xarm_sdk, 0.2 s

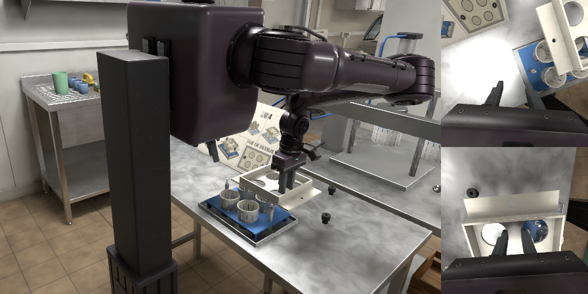R 343 -74 989, 0 0 -100, -100 -2 0, 25. L 275 190 1020, 24 -11 -97, -43 -91 0, 45. Base. Camera -417 -620 1501, 61 69 -39, 76 -65 4
right.set_servo_cartesian([343.4, -74.4, 989.1, -180.0, 0.0, -88.9])
right.set_gripper_position(196)
left.set_servo_cartesian([275.2, 190.5, 1019.9, -179.8, -15.0, -25.2])
left.set_gripper_position(346)
base.move(0.0, 0.0, 0.0)

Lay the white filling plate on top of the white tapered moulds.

right.set_servo_cartesian([309.0, -41.4, 989.3, -180.1, 0.3, -88.8])
right.set_gripper_position(0)
base.move(0.0, 0.1, 0.0)
